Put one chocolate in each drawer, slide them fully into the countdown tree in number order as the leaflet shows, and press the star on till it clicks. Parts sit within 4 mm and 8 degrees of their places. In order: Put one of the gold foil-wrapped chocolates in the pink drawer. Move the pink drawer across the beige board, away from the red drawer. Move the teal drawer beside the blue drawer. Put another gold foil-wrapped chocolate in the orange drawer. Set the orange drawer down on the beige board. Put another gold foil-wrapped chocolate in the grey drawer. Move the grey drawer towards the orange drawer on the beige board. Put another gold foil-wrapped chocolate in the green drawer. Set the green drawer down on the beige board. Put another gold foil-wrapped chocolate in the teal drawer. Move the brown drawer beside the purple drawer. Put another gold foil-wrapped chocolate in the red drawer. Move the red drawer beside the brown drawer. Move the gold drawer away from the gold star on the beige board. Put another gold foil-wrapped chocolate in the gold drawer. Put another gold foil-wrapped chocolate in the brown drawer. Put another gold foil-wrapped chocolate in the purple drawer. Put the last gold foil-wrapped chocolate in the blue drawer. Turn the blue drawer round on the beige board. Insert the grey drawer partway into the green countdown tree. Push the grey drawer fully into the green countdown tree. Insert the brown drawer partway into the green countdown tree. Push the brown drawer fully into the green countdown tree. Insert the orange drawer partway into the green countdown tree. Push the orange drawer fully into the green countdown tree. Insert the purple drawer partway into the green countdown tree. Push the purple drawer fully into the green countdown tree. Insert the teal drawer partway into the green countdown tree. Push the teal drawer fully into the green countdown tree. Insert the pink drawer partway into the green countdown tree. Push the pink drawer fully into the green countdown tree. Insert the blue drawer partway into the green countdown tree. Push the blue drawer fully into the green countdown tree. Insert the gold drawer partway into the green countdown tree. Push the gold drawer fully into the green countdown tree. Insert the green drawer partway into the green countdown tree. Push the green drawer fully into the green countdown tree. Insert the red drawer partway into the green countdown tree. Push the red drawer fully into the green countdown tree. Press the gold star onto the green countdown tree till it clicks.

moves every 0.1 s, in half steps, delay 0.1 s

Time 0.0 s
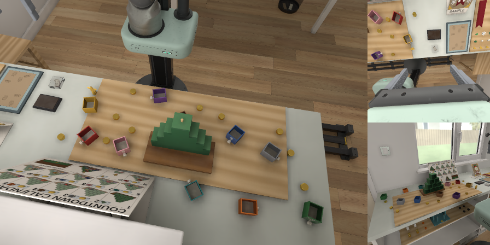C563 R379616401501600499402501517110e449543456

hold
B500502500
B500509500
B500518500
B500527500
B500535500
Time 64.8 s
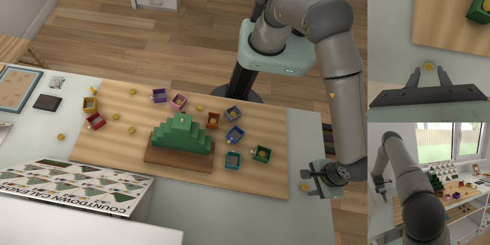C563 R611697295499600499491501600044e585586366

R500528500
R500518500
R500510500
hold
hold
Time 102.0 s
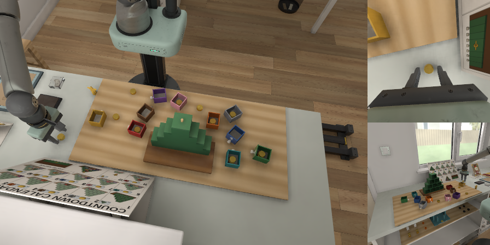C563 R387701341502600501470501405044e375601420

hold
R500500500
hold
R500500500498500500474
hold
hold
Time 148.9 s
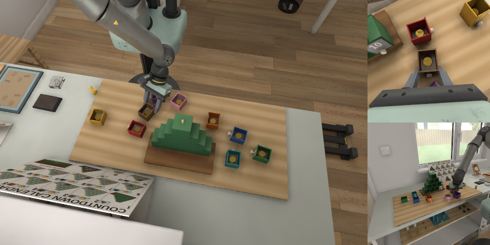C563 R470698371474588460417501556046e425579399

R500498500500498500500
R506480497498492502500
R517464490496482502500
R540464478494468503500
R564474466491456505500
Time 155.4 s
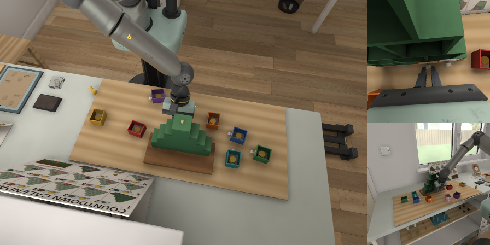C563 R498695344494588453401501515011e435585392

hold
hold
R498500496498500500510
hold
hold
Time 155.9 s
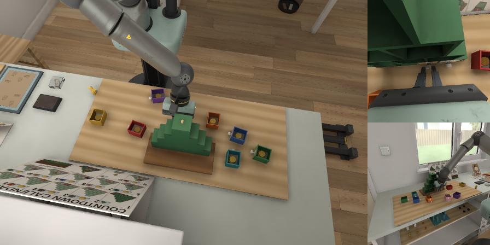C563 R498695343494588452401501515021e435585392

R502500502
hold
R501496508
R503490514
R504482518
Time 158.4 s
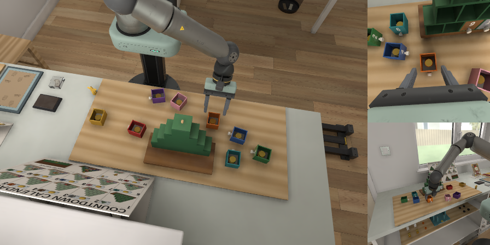C563 R535692362493588453401501517063e464590390

R500530500
R500522500
hold
hold
R500500500
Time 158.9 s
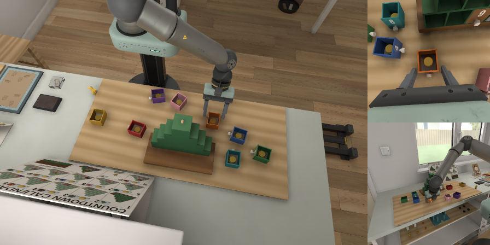C563 R535698362493588453401501517063e466592389

hold
R500500500500500500481
hold
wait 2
R498498500
R488482497e484490502
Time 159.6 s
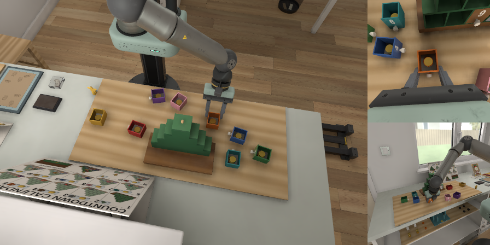C563 R535698363493588453401501517046e466592389

R472466495498500500500e467476507
R445468489496494500500
R424480479492486501500
R418492472484476502500
R428498473480468502500
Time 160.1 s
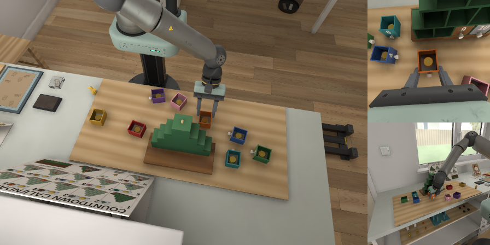C563 R523692360495586449401501511046e455585392

R450502477484472500500
R470506479490484499500e464502499
R487504487496494500500
hold
hold
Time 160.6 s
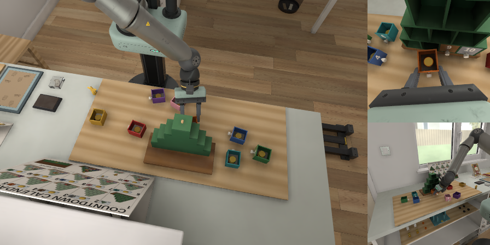C563 R511692354506579439400501491046e443581394

hold
R499502494
R499504488502498500500
R497506486
R497506490
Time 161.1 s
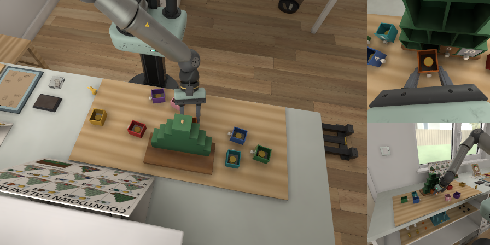C563 R511693352506579440400501491046e443582393

R497504494
R495504493
R493502493500504500500
R495500493500508500500
R501498494502512500500
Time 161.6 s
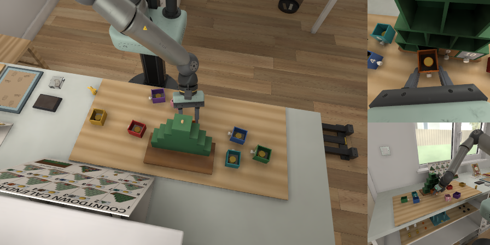C563 R510694350506580440400501492046e442583393

R501498488506516501500
R504496484510520501500
R504494480512520499500
R502494480512518499500
R502494480512514499500
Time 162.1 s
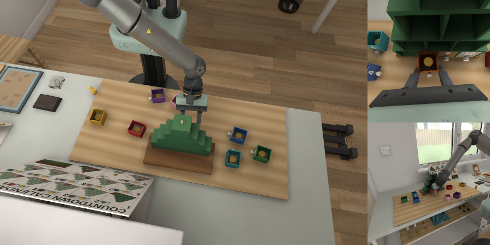C563 R511693346496584446400501509046e446584392

R500496480510510499500
R500498482508506497500
R500500484504502498500
R499500486
hold
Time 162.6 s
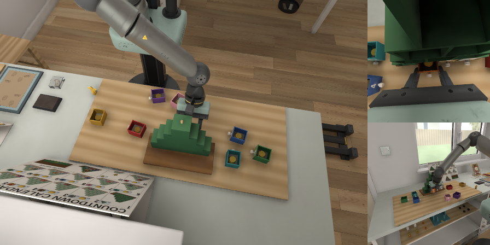C563 R511692341494588453401501515046e445586390

R500500498
hold
hold
R500500500500500500508
hold
hold
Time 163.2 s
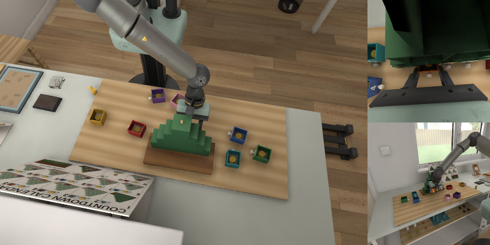C563 R511693341494588453401501515054e445586390

hold
R501502506
R502508518498500500500
R504510524
R504510522
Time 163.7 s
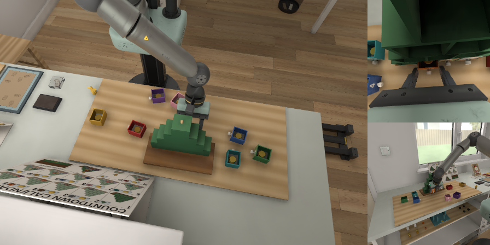C563 R511694344494588452401501515054e446586391

R502508516
hold
hold
hold
R500500500500500500460
R500500500500500500460
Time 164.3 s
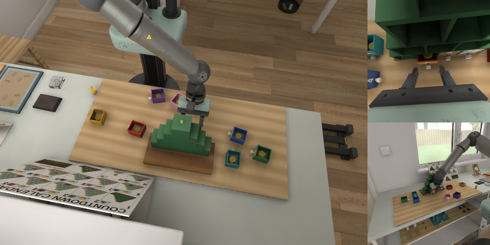C563 R512695346494588452401501515054e447586391

R500500500500500500467e494506495
Re494506495
R498500496
R499500492500498500500
R497502488
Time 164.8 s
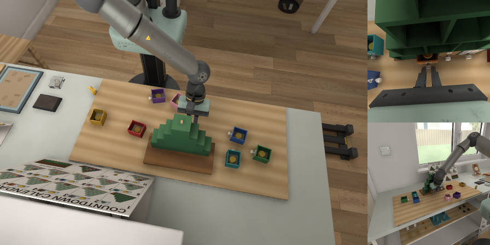C563 R512695345494588452401501515012e445587390

R497502486
R499500488
R499500488
R499500490
R499500494
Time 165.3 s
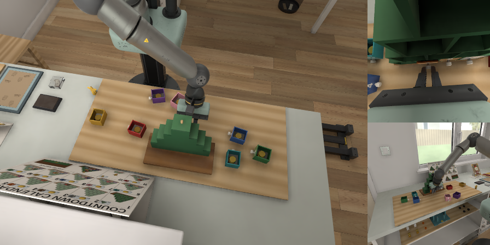C563 R511695342494588452401501514012e445587390

R498500496
hold
hold
R500500498500500500510
hold
hold
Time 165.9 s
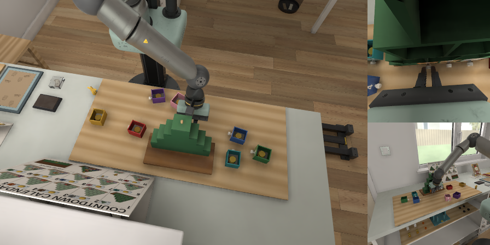C563 R511695341494588453401501514013e445588389

hold
R500496502
R501492510
R502486516
R504480520
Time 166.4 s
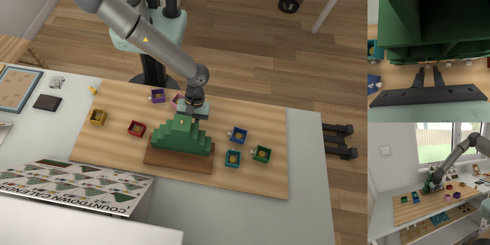C563 R511693343494588452401501514022e445586391

R502482518
R501490510
hold
hold
R498488522500488502540
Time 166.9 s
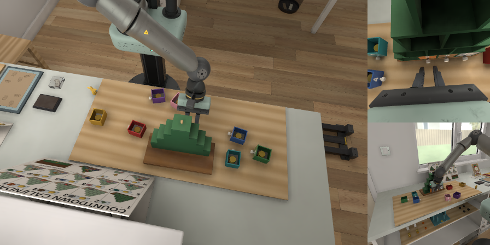C563 R511691346494588452401501514022e445584392

R492474541500474502540
R470462537500458500540e438454540
R448460523500444498500e408452553
R437464512500436500500e400458559
R441470508500434500500
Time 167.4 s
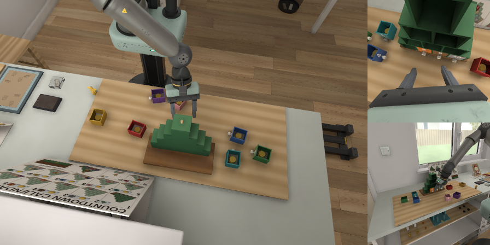C563 R504682354512587453403501477063e433574401

R444476515500436500500
R447482527500438500500e415492552
R452488538502436500500e392526538
R454492544502436500500e371558528
R457494554500434500500e369582527
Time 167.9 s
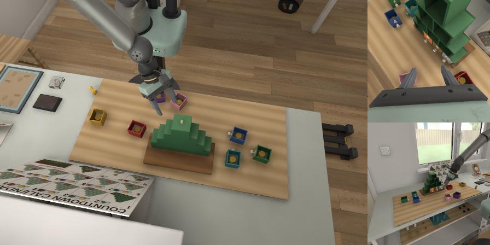C563 R489677361536588469434501425063e407571415

R460496562500434500500e377596528
R461502567500434500500
R459510568500434500500
R462530565502438500500
R466548557502444500500
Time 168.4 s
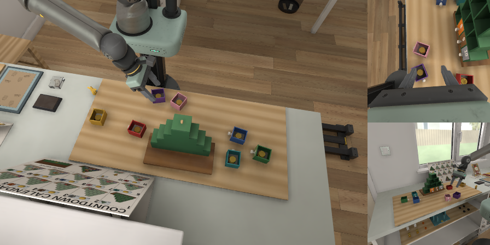C563 R478677380548587495490500401063e376595424

R478552538502460500500e474568495
R490544517500478502500e491546487
R498528504500490502500e499522488
Re503504494
hold
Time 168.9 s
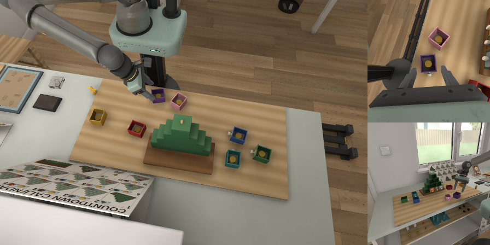C563 R473688387548588508516500401063e369610423

hold
R498514500
R498530500
R500538500
R500538500
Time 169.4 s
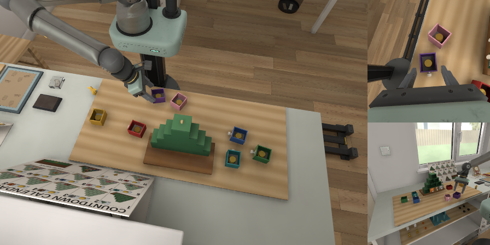C563 R473692387547588508516500401063e369611422

R500530500
R500520500
R500510502
hold
R500500500
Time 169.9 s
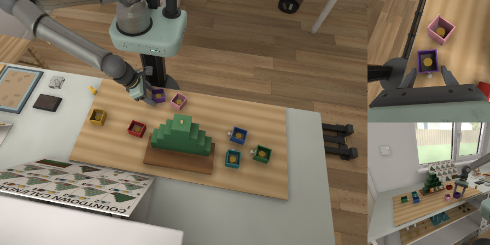C563 R473698387547588508516500401063e370614420

hold
R500500500500500500481
hold
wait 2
R500496500
R502474498500508498500e499488510
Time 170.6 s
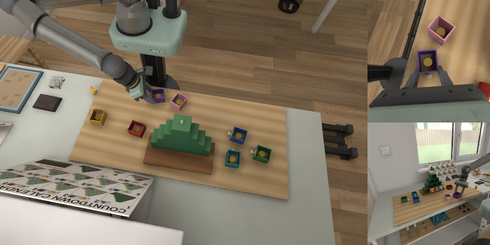C563 R473698387547588508516500401046e370614420

R507450495500520498500e498468520
R521428490500534498500e508440519
R540418486500546496500
R562432482501554494500
R577454477499556494500
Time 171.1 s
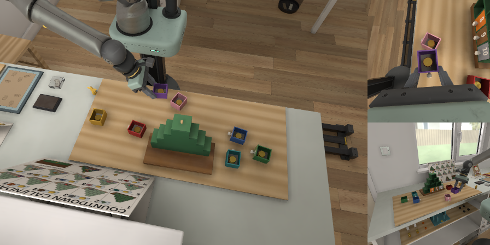C563 R478683384550587496491500400047e372601424

R572478479499550494500e611384477
R562494486498544496500e609408478
R554502485498540496500e585452468
R556506483498542496500e557502447
R558510480498546496500
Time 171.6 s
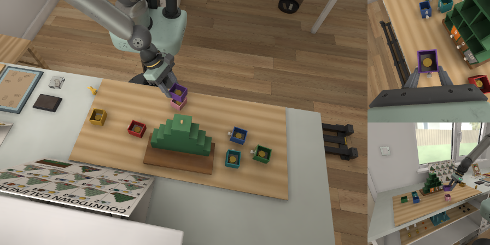C563 R498678378545584471445500417046e402576413

R565512476496550496500
R571518471494556495500
R572526459494560495500
R570534446494560497500
R558538439494556497500
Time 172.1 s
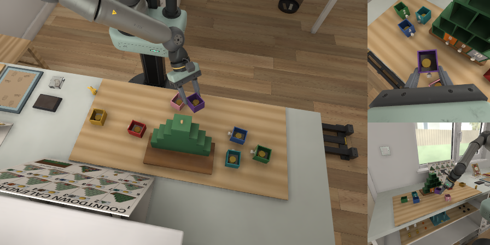C563 R517683369527581448411501455046e427589391

R537540433496548498500
R514536435496538500500
R501526448498526500500
R497516468500514500500e511524489
R495508485500506500500
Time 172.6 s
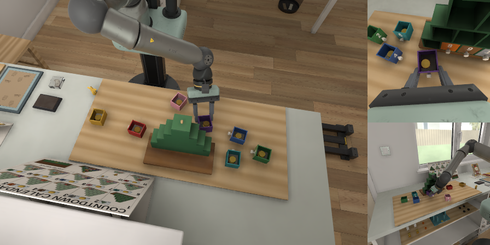C563 R524692353508579440401501488046e441598384

hold
R498500500
hold
hold
R499500494
R497502488
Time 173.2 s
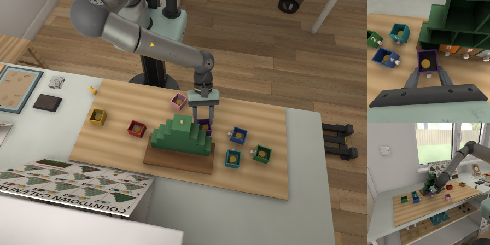C563 R524693351507579439400501490046e441600383

R497504486
R499504490
R497506494
R493506493
R493502493500504500500
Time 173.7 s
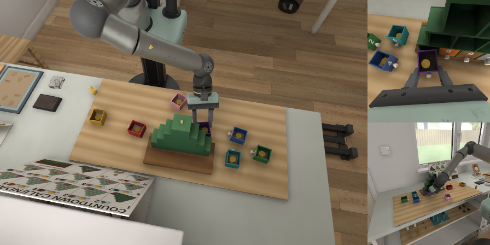C563 R523694349507579439400501490046e441601383

R497500494502508500500
R499498492504512502500
R501496488506516501500
R502496484508520501500
R502494480512520501500
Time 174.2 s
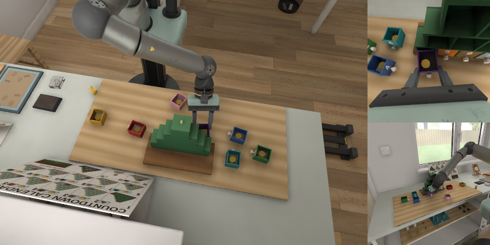C563 R523694346501582442400501500047e443602383

R502494478512518499500
R502494480512516497500
R502496480510512499500
R500498480508506499500e498514496
R500500484e496512496
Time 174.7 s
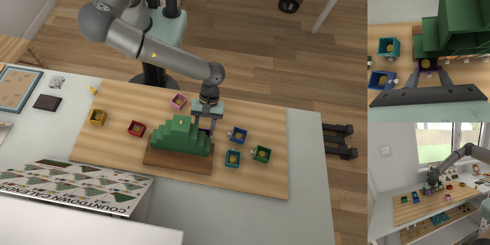C563 R523693341494587451401501514047e445603382

R497500488e498506498
R499498492
hold
R500500500
hold
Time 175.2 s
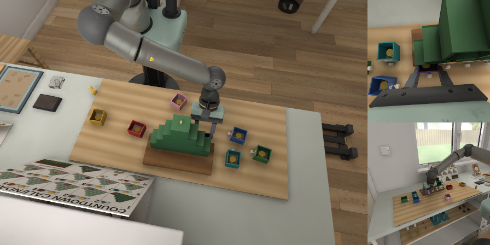C563 R523692338494588453401501515046e444605381

hold
hold
R500500500500500500508
hold
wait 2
R501502506
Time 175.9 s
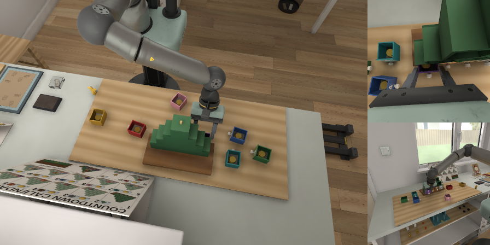C563 R523693338494588453401501515054e444605381

R502508518
R504512524498500502500
R504510524
R504506518
R501504508
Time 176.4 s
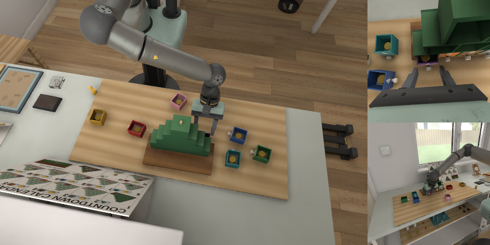C563 R524695343493587452401500515054e446605381

R500502502
hold
hold
R500500500500500500460
R500500500500500500460
R500500500500500500463
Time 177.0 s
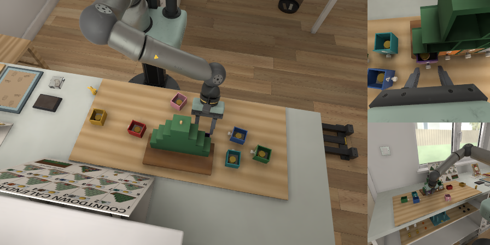C563 R524695344493588452401500515016e446605381

hold
R500500496
R499500492
R499500488
R498500484
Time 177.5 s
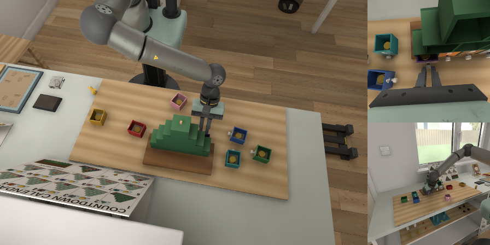C563 R524695342493588452401500515011e446605381

R498500484
R497500488
R499500492e492508497
R499500492
hold
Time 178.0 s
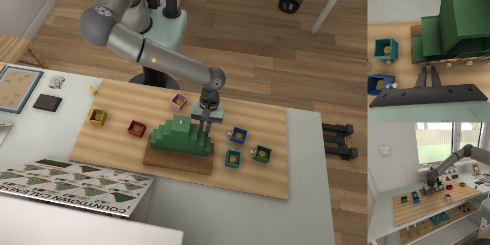C563 R523695339493588452401500515011e445606381

R500500498
hold
hold
R500500498500500500510
hold
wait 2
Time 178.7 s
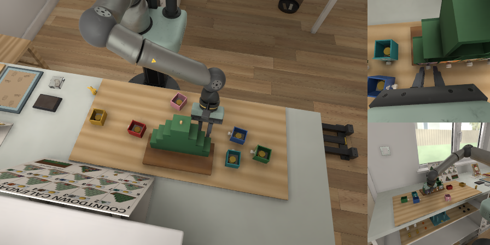C563 R523695339493588452401500515021e445606381

R502498504
R501494512
R502488518
R504480522
R504480518
R501490508
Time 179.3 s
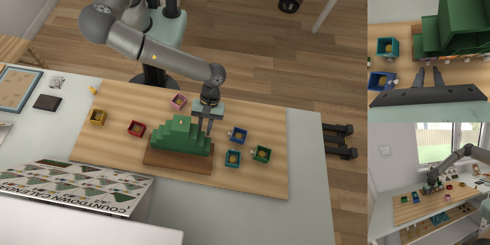C563 R524692342493588452401500515021e445604382

hold
hold
hold
R510488517500500500540
R526474527500500500540
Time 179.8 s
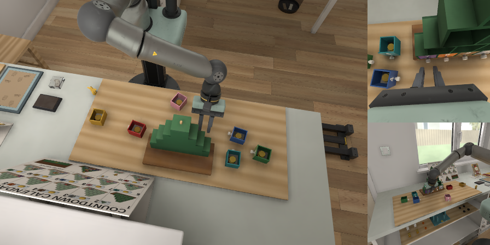C563 R525690345493588452401500515023e446602382

R548464499500502500540e536496501
R566462460500504500500e555512497
R575468435500504500500e569524497
R574474423500504500500e572530499
R568496422e574540499
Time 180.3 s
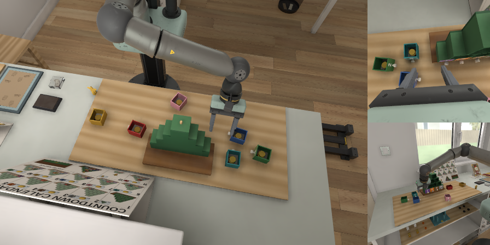C563 R540682336492588453402500518063e457604382

R561516432e570548501
R539532454
R516536477
R505524492
hold
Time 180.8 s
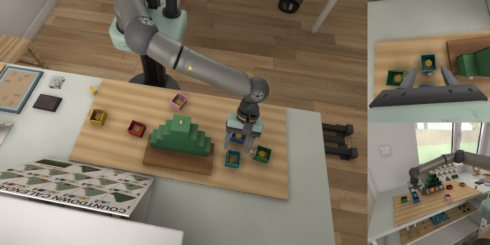C563 R551687323491588453402500518063e473614382

hold
hold
R498516498
R498532498
R500540500
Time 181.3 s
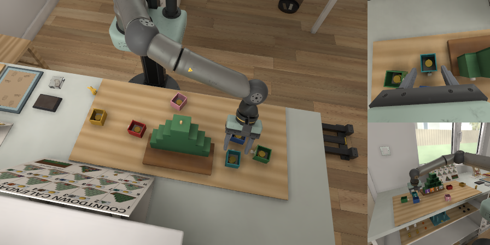C563 R551691323492588453402500518063e473616382

R500538502
R500530500
R500522500
R500510500
hold
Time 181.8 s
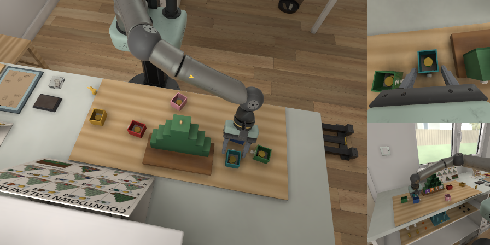C563 R551698323492588453402500518063e474620382

hold
R500500500500500500481
hold
hold
hold
R500496500e496506498
